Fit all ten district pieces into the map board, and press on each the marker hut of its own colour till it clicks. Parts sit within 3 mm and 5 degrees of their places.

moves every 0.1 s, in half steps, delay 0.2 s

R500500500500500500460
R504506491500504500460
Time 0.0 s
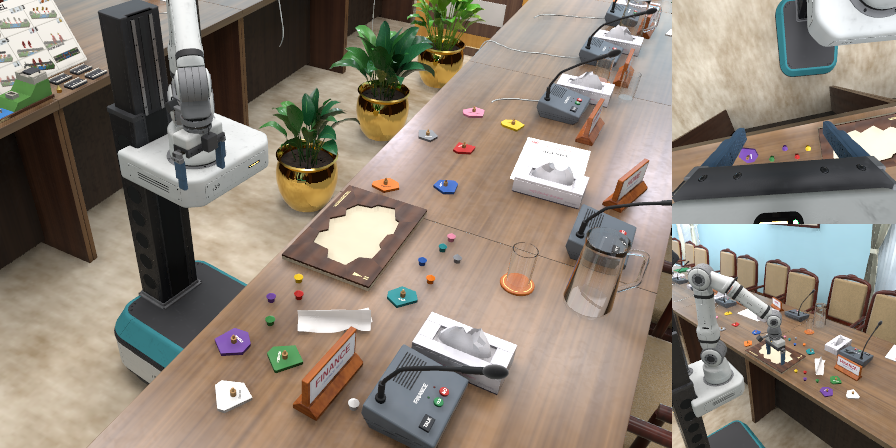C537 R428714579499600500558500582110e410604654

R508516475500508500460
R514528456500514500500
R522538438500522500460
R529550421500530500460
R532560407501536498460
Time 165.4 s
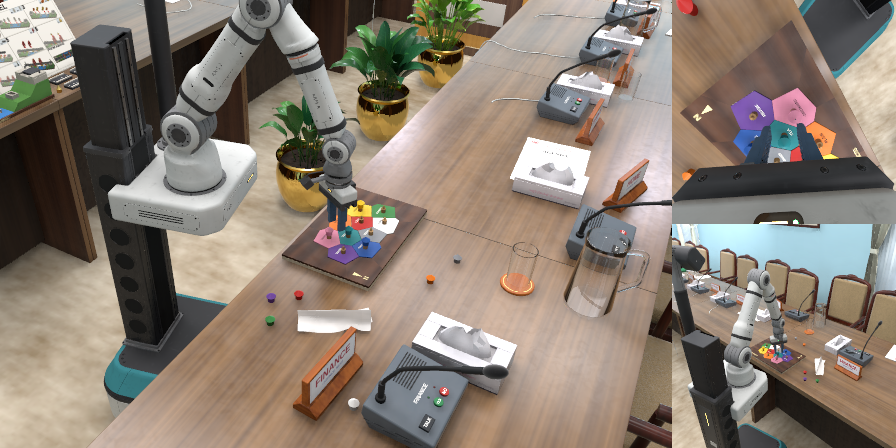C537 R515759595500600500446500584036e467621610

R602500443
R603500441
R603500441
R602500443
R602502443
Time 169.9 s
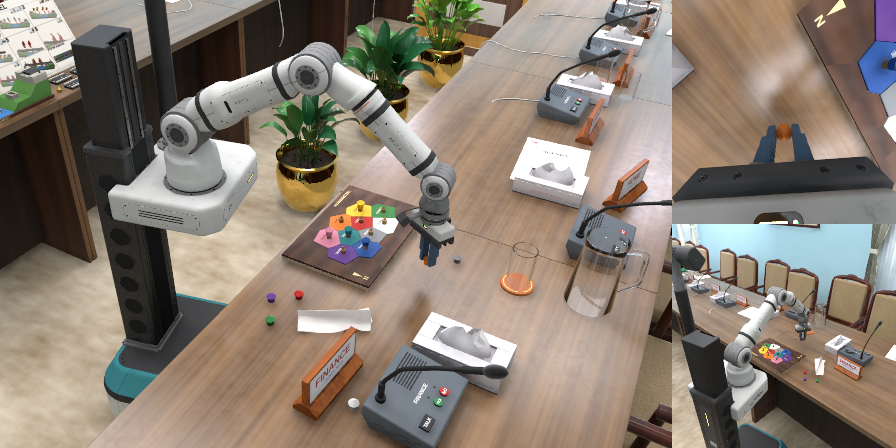C537 R561761572500600499446501584021e490644599

R410498590
R409500588
R409498588
R411500588
R414500586
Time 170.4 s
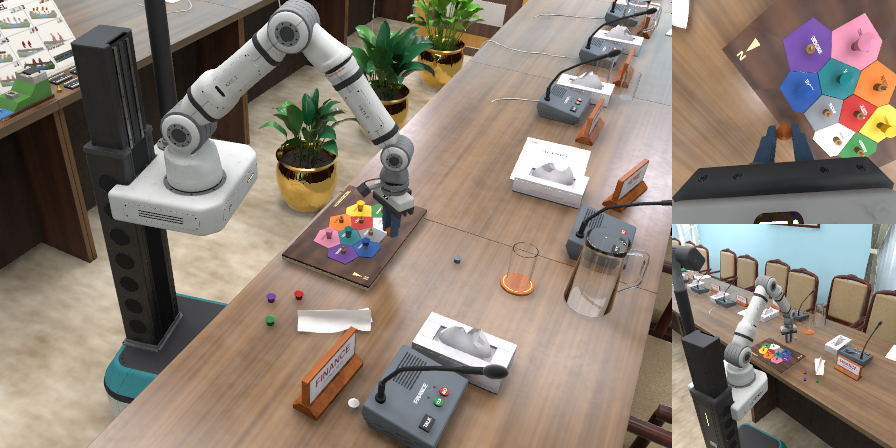C537 R535758597500600499446501584021e478628611

R418502581
R428504569
R442510556
R460518539
R477522525
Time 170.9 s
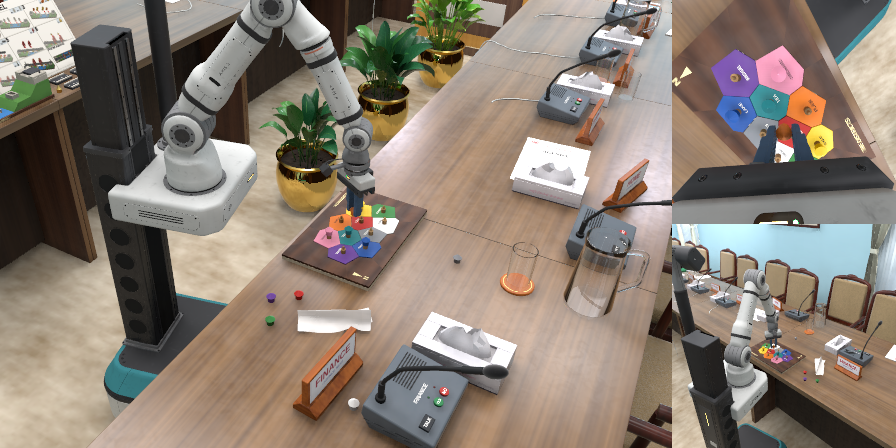C537 R515760616500600499446501584021e469621620

R488520512
R496516505
R500510500
hold
hold
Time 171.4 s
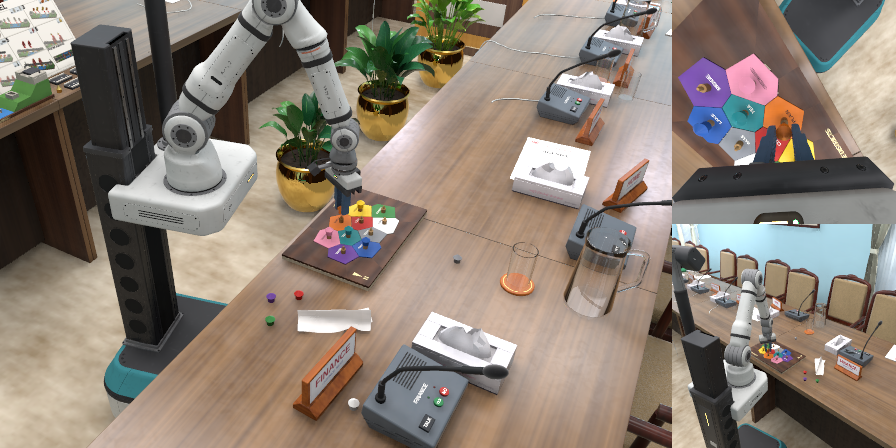C537 R512764620500600500446500584021e471622622

R498500499
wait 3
R499502502
hold
R499504502
R500506500
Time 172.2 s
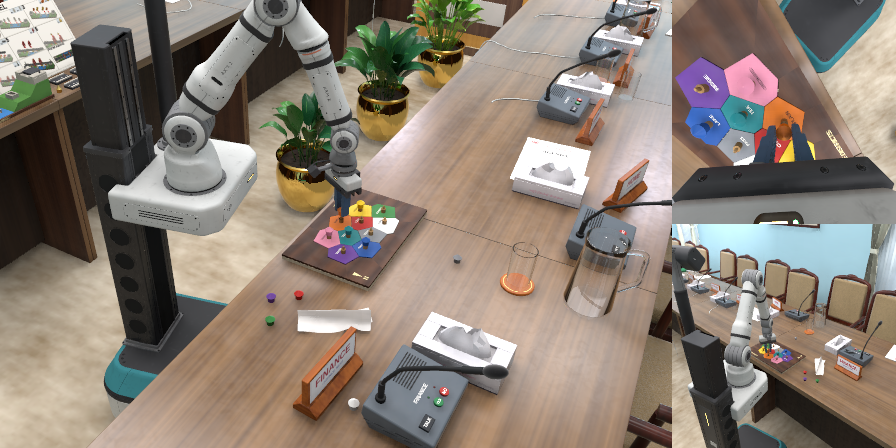C537 R512765620500600500446500584021e472622622

R500510500
R500514500
R500514500
R500514500
R498512499
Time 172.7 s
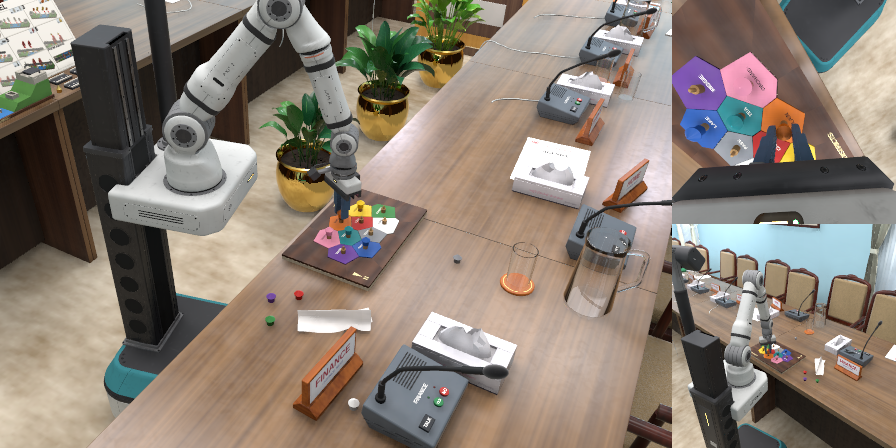C537 R512768620500600500446500584021e474624622

R498510499
R498510499
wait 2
R498504499
R498500499
R498496499
R498494499
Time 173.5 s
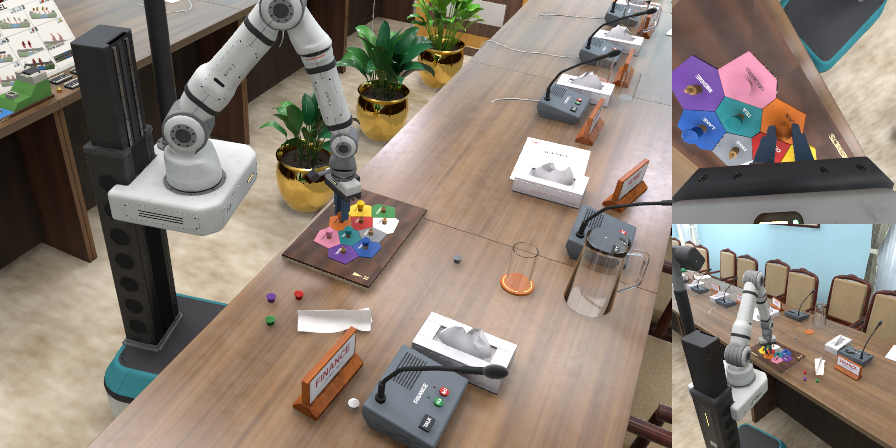C537 R512768620500600500446500584021e474625622

hold
hold
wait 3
R499502502
hold
R500504500
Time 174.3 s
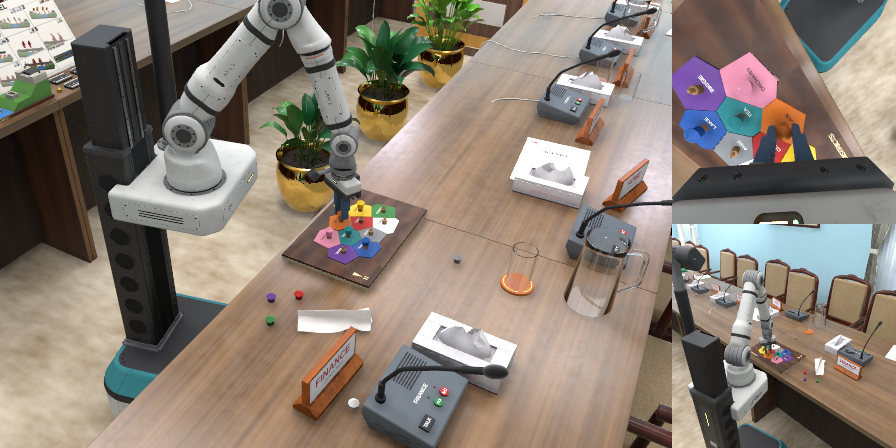C537 R512768620500600500446500584021e474624622

R498504499500500500515
hold
hold
hold
hold
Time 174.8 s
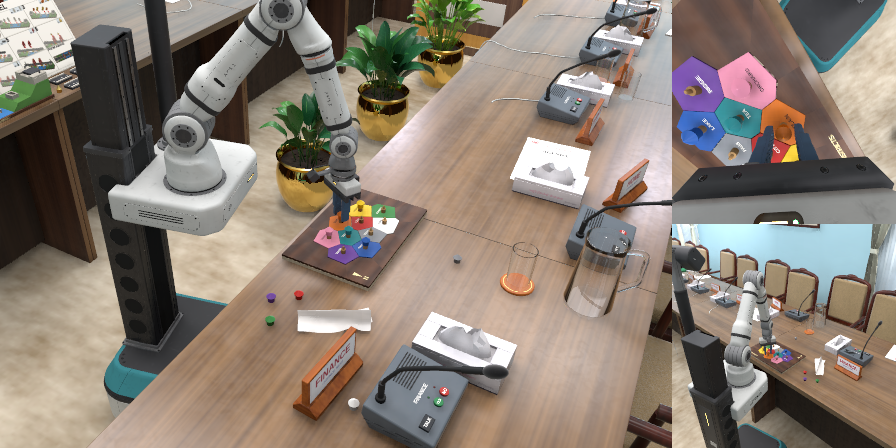C537 R511768620500600500446500584036e475625622

hold
R502480501
R505462498
R527454487
R557460474
R586476460
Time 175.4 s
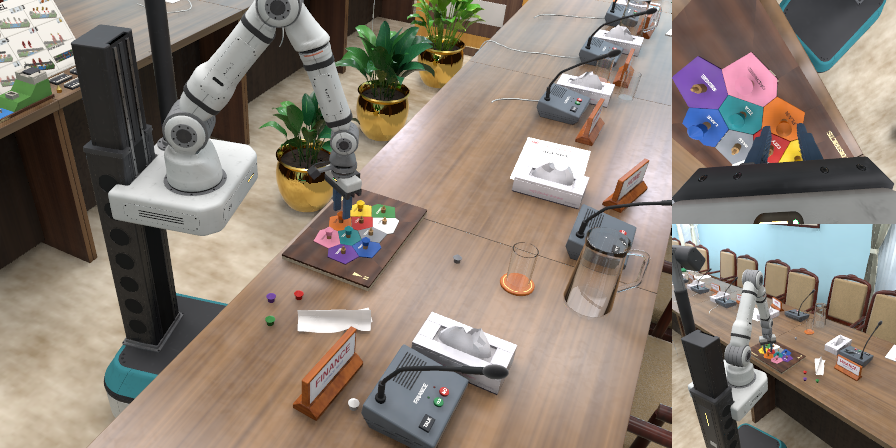C537 R514762619500600500446500584036e470622622

R605488451
R614498446
R616500445
R616500445501498498500
R616500445
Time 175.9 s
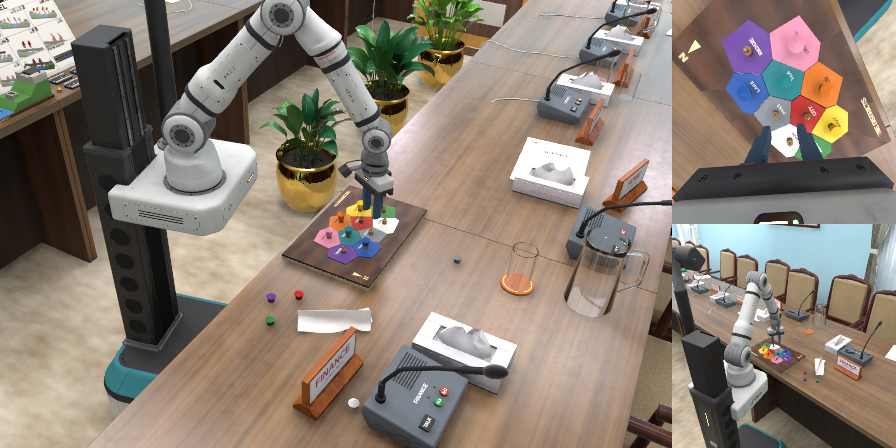C537 R537759608499600500446500584036e480630615

R616502447
R616502447
R611504447
R605510451
R586524460
